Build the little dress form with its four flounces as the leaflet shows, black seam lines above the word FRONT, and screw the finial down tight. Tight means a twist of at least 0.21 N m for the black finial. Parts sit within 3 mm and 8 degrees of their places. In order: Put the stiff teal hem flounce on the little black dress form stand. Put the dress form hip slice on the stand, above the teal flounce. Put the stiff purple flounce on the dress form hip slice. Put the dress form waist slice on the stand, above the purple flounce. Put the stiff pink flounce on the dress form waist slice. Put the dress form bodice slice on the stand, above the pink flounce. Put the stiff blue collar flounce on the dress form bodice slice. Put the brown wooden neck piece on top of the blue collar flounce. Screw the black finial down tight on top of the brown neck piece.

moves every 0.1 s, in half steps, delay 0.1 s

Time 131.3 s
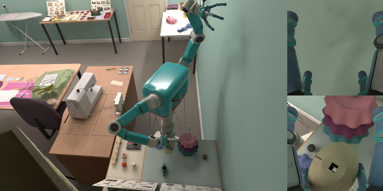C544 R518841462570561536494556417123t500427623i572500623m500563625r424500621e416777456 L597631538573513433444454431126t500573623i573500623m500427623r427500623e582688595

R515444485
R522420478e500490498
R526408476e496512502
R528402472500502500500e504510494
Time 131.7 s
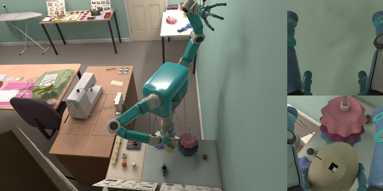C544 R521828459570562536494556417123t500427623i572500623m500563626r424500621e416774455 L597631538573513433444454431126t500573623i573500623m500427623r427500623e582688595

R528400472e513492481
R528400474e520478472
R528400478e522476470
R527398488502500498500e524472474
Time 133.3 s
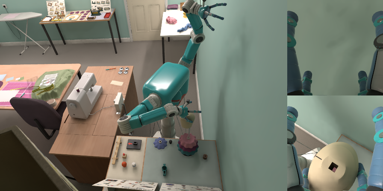C544 R555765470571561536493557418122t500427623i572500623m500563626r424500621e445743437 L597631538573513433444454431126t500573623i573500623m500427623r427500623e582688595

R516518505
R500512502
hold
hold
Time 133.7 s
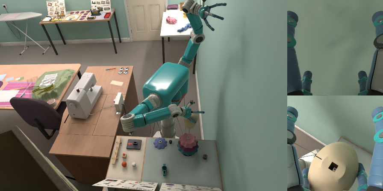C544 R559769471571560536493557418122t500427623i572500623m500563626r424500621e450738436 L597631538573513433444454431126t500573623i573500623m500427623r427500623e582688595

hold
R498502498502502498500
R498508496
R498514498502502498500
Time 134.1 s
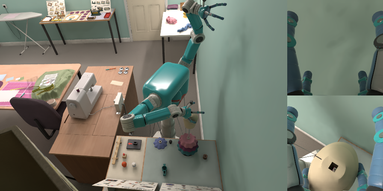C544 R559770471572559536493558419122t500427623i572500623m500563626r424500621e450739436 L597631538573513433444454431126t500573623i573500623m500427623r427500623e582688595

R498516500
R500518500
R500520500
R498518500
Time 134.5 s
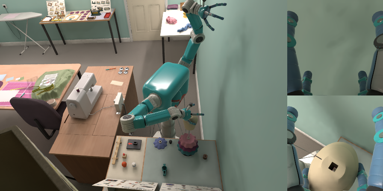C544 R559774471573559536493558419122t500427623i572500623m500563626r424500621e449740436 L597631538573513433444454431126t500573623i573500623m500427623r427500623e582688595

R498518500
R498518500
R498518502
R500518502
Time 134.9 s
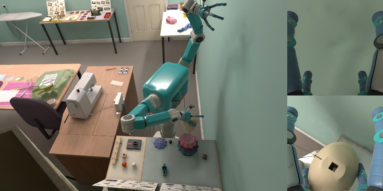C544 R559779471573559536493559419122t500427623i572500623m500563626r424500621e450740436 L597631538573513433444454431126t500573623i573500623m500427623r427500623e582688595

R500522500
R500534500
R498550500
R498562500
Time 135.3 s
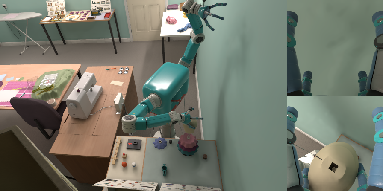C544 R559786471573558536493559419122t500427623i572500623m500563626r424500621e451740435 L597631538573513433444454431126t500573623i573500623m500427623r427500623e582688595

R500568500498500500500
R500570500e531498490
R500570500
R500564500
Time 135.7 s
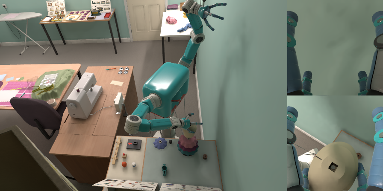C544 R559802471573559535493558419122t500427623i572500623m500562626r424500621e456739434 L597631539573513433444454431126t500573623i573500623m500427623r427500623e582688595

R500552502500500500500e562464501
R500534500e557460508
R498518498e539472509
R498508498e520488504
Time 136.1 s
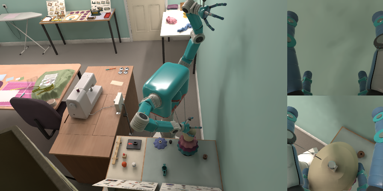C544 R559812471573559536493558419122t500427623i572500623m500562626r424500621e468734433 L597631538573513433444454431126t500573623i573500623m500427623r427500623e582688595

Re508496501
hold
hold
Rm500501501r496500498
Rm500509498r487500493
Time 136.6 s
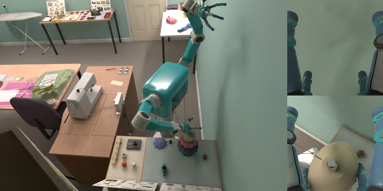C544 R559813471573559536493558419122t500427623i572500623m500562626r424500621e470732434 L597631538573513433444454431126t500573623i573500623m500427623r427500623e582688595

Rm500515495r487500492
Rm500514494r487500491
Rm500514493r491500494
Rm500514492r497500498
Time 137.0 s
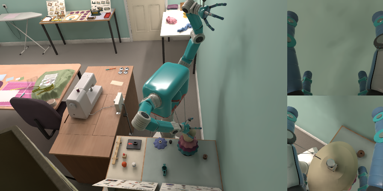C544 R559813471573559535492558419126t500427623i572500623m500575622r411500613e470732434 L597631538573513433444454431126t500573623i573500623m500427623r427500623e582688595

Rm500513492r501500501
hold
Rm500504497
Rr501500501
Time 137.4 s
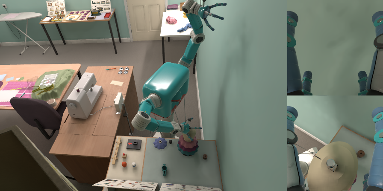C544 R559813471573559535493558419126t500427623i572500623m500589614r408500612e470732434 L597631538573513433444454431126t500573623i573500623m500427623r427500623e582688595

hold
hold
R494484500e457536489
R488470495e423556490
R479464490
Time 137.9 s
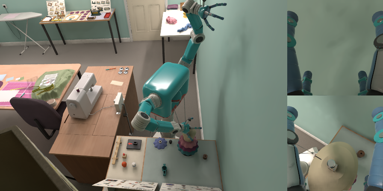C544 R559812471573559536493558419126t500427623i572500623m500591613r409500613e467735433 L597631538573513433444454431126t500573623i573500623m500427623r427500623e582688595

R469462486
R448454478
R426450469500498500500e365586540
R410462471500492500500e372610552
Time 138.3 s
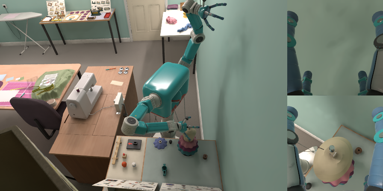C544 R552804467573559535492558419126t500427623i572500623m500591613r409500613e447745435 L598631538573513433444454431126t500573623i573500623m500427623r427500623e582688595

R411484485500482500500e402606551
R428518501498472504500e446570534
R449542516498466504500e483540513
R457554521498464504500e496518502 Le502500498
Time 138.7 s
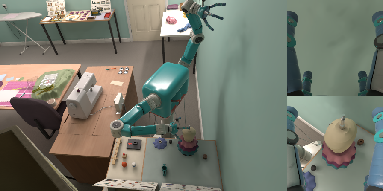C544 R535800463570559541499558418126t500427623i572500623m500591613r409500613e426765445 L596631538573513433444454431126t500573623i573500623m500427623r427500623e582688595

R460558523496464504500
R460558525496464504500
R462556527494464502500
R464558527494464502500
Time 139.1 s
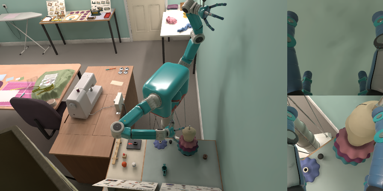C544 R525814469553562558522556420126t500427623i572500623m500591613r409500613e426768445 L597631538573513433444454431126t500573623i573500623m500427623r427500623e582689595

R464558527496464502500
R462556527496464504500
R462554527494464502500
R462556525494464502500
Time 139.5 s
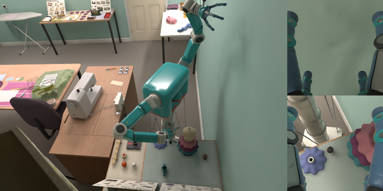C544 R516827475534565568542554427126t500427623i572500623m500591613r409500613e430767441 L597631538573513433444454431126t500573623i573500623m500427623r427500623e582689595

R464556527494464502500
R464556527494464502500
R462556529496464500500
R462556529496464500500
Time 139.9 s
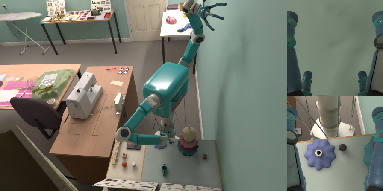C544 R508840481515568572560552439126t500427623i572500623m500591613r409500613e435773437 L597631538573513433444454431126t500573623i573500623m500427623r427500623e582689595

R462556529494464500500
R462558529494464500500
R464560527494466500500
R470564522496472500500
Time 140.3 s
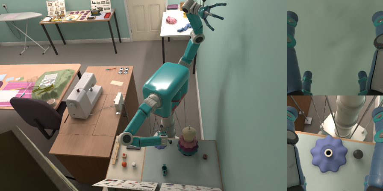C544 R499853487495570571574550455126t500427623i572500623m500591613r409500613e436787438 L597631538573513433444454431126t500573623i573500623m500427623r427500623e582689595

R477558518496480500500
R489540509498490500500
R496518502
R498506500
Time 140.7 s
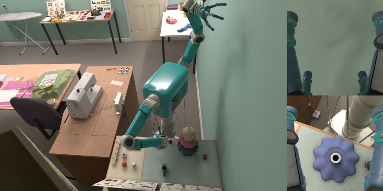C544 R494866491485572568580549466126t500427623i572500623m500591613r409500613e438798440 L597631538573513433444454431126t500573623i573500623m500427623r427500623e582689595

hold
hold
Rm500497502r503500502
Rm500487508r512500508
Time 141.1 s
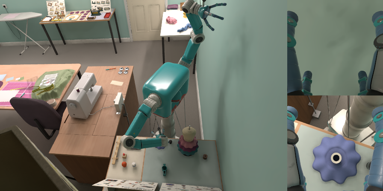C544 R494867491485572568580549466126t500427623i572500623m500590613r409500613e438799440 L597631538573513433444454431126t500573623i573500623m500427623r427500623e582689595

Rm500487508r513500508
Rm500486507r514500507
Rm500486506r514500506
Rm500485506r514500506
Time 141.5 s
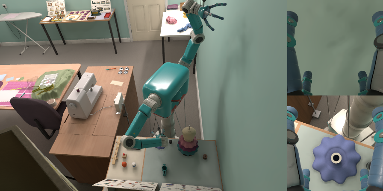C544 R494867491485572568580549466126t500427623i572500623m500576621r424500621e438799440 L597631538573513433444454431126t500573623i573500623m500427623r427500623e582689595

Rm500485505r515500505
Rm500485504r515500504
Rm500485503r515500503
Rm500486502r515500502
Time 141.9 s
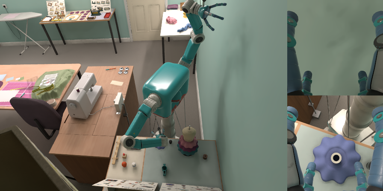C544 R494867491485572568580549466118t500427623i572500623m500559627r441500627e438799440 L597631538573513433444454431126t500573623i573500623m500427623r427500623e582689595

Rm500489501r512500501
Rm500492500r509500500
Rm500494499r506500499
Rm500495499r505500499
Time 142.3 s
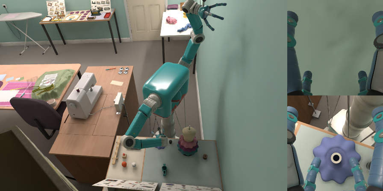C544 R494867491485572568580549466105t500427623i572500623m500546628r455500628e438798440 L597631538573513433444454431126t500573623i573500623m500427623r427500623e582689595

Rm500495499r505500499
Rm500495499r505500499
Rm500495499r505500499
R500498500m500496498r504500498
R502514502m500496498r504500498
R502534504500498500500m500496498r504500498
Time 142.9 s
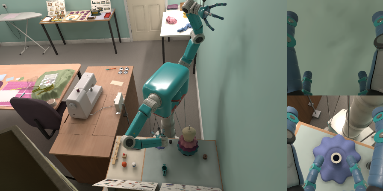C544 R494867491485572568580549466096t500427623i572500623m500537626r464500626e438799440 L597631538573513433444454431126t500573623i573500623m500427623r427500623e582689595

R502542502m500496498r504500498
R502538500m500497498
R502532502m500498499r502500499
R502526500
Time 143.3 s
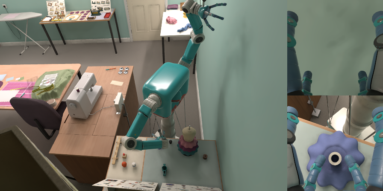C544 R495876491484572568580549467092t500427623i572500623m500532623r468500624e439805442 L597631538573513433444454431126t500573623i573500623m500427623r427500623e582689595

R500516500
R500508500
R500504500
hold
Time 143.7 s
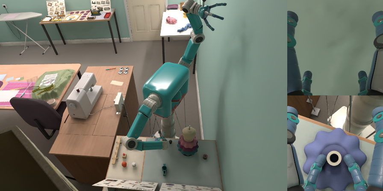C544 R495879491484572568580549467090t500427623i572500623m500531623r469500623e440808444 L597631538573513433444454431126t500573623i573500623m500427623r427500623e582688595

Rm500503501r497500501
Rm500505501r495500501
Rm500495501r505500501
Rm500494501r506500501
hold
Rm500499501r501500501
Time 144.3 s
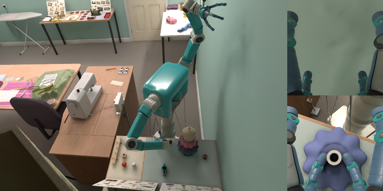C544 R495880491484572567580549467086t500427623i572500623m500526623r473500623e440808444 L597631538573513433444454431126t500573623i573500623m500427623r427500623e582689595

Rm500497501r503500501
Rr503500501
Rm500497501r504500501
Rm500497500
Rm500497500
Rm499496500
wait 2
Rm500494500r506500500
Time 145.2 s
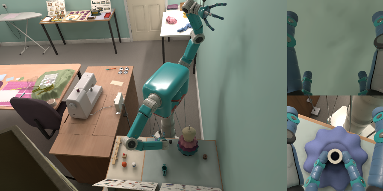C544 R495880491484572568580549467082t500427623i572500623m500522626r477500626e440808444 L597631538573513433444454431126t500573623i573500623m500427623r427500623e582689595

Rm500487495r508500499
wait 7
R498486502
R500470502
R500452500
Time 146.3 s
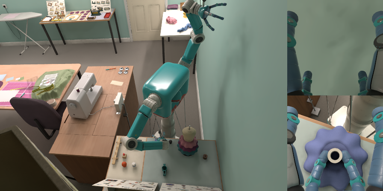C544 R495879491484572568580549467081t500427623i572500623m500521625r477500626e440807443 L597631538573513433444454431126t500573623i573500623m500427623r427500623e582689595

R500438500
R500436500
R500444502
R498460500
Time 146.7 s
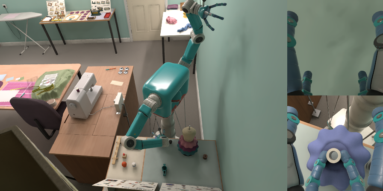C544 R495868491484572567580549467079t500427623i572500623m500519625r476500627e439800440 L597631538573513433444454431126t500573623i573500623m500427623r427500623e582689595

R498476500
hold
hold
hold
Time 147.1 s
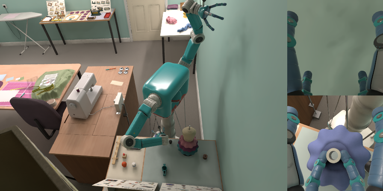C544 R495862491484572568580549467079t500427623i572500623m500519625r476500627e439796439 L597631538573513433444454431126t500573623i573500623m500427623r427500623e582689595

R507468487
R514438473498500500500
R521416462498500502500
R523404458500500504500
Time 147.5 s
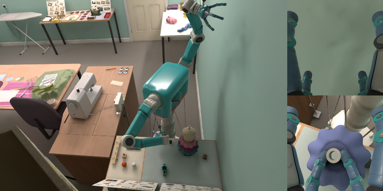C544 R497856488484572567580549466079t500427623i572500623m500519625r476500627e439792437 L597631538573513433444454431126t500573623i573500623m500427623r427500623e582689595

R523398456500498504500
R523398456498498504500
R525396460
R529396464500500504500
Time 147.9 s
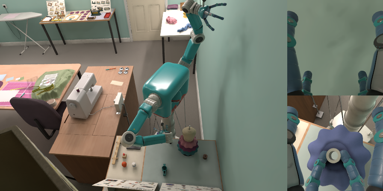C544 R502836479481573566579551466078t500427623i572500623m500519624r476500627e443776432 L597631538573513433444454431126t500573623i573500623m500427623r427500623e582689595

R536396471500500504500
R545398481500500504500
R552400492
R560402504500498504500
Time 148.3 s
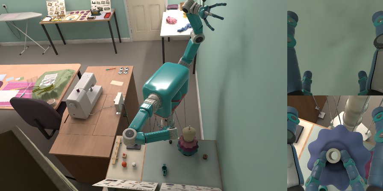C544 R509814472480573566578553466078t500427623i572500623m500519624r476500627e449769428 L597631538573513433444454431126t500573623i573500623m500427623r427500623e582689595

R565408515498498504500
R570416525498500504500
R578430522500500504500
R585442512500500504500
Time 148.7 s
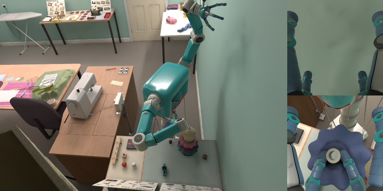C544 R523795475477573565577554466078t500427623i572500623m500518624r475500627e468774421 L597631538573513433444454431126t500573623i573500623m500427623r427500623e582689595

R588462497
R587482483498500502500
R584496476
R576504476498500502500
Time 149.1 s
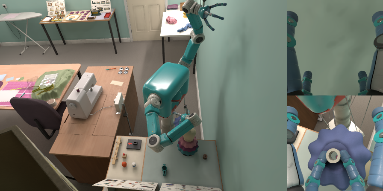C544 R542787475475572564575557466078t500427623i572500623m500518624r475500627e492776419 L597631538573513433444454431126t500573623i573500623m500427623r427500623e582689595

R549516484e543500507
R521522492500500500500e510494501
R504514498e496490498
Re494496498
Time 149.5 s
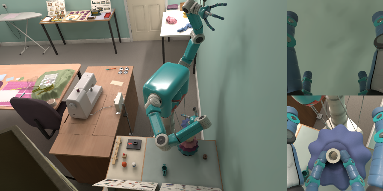C544 R553790471473572564574558466078t500427623i572500623m500518624r475500627e501776421 L598631538573514433444454431126t500573623i573500623m500427623r427500623e582689595

hold
hold
R502496502494504506500
R504498504489506511500
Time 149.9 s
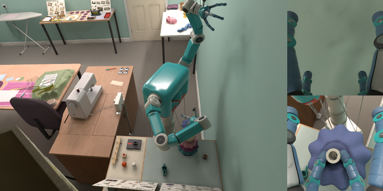C544 R553791471474572564575557466078t500427623i572500623m500518624r475500627e501775420 L597631538573513433444454431126t500573623i573500623m500427623r427500623e582689595

R504504504491504509500
R500512502496502504500
R498516500
R498516500
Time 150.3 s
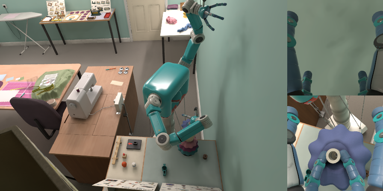C544 R554793471471574561570560461078t500427623i572500623m500518624r475500627e503775421 L597631538573513433444454431126t500573623i573500623m500427623r427500623e582689595

R498518502
R500518502
R500518500
R498518500
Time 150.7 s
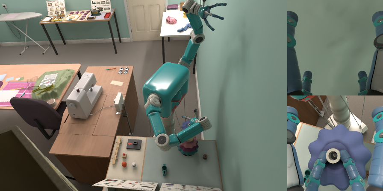C544 R554797471471574561570560461078t500427623i572500623m500518624r475500627e502777421 L597631538573513433444454431126t500573623i573500623m500427623r427500623e582689595

R498518502
R500518502
R498518500
R498516500
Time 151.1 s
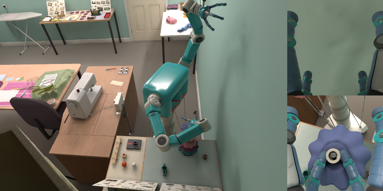C544 R554801471471574561570560461078t500427623i572500623m500518624r475500627e501779421 L597631538573513433444454431126t500573623i573500623m500427623r427500623e582689595

R498516500
R498516502
R498514502
R500510500
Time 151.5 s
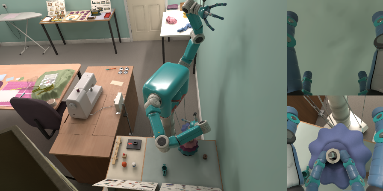C544 R554805471471574561570560461077t500427623i572500623m500518624r475500627e501781421 L597631538573513433444454431126t500573623i573500623m500427623r427500623e582689595

R500504500
hold
hold
hold
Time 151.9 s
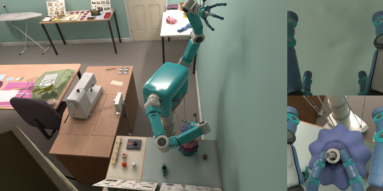C544 R554808471471574561570560461077t500427623i572500623m500517624r475500627e501782421 L597631538573513433444454431126t500573623i573500623m500427623r427500623e582689595

Rm500506499r491500500
Rr492500500
Rm500506499r493500499
Rm500506499r491500500
R498498500m500509500r489500500
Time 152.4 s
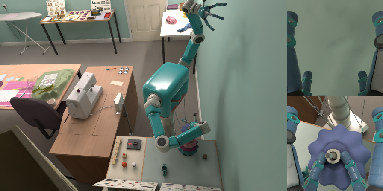C544 R554808471471574561570560461081t500427623i572500623m500522623r470500627e501782421 L597631538573513433444454431126t500573623i573500623m500427623r427500623e582689595

Rm500511502r486500501
Rm500514503r485500501
Rm500514503r488500501
Rm500514503r492500501
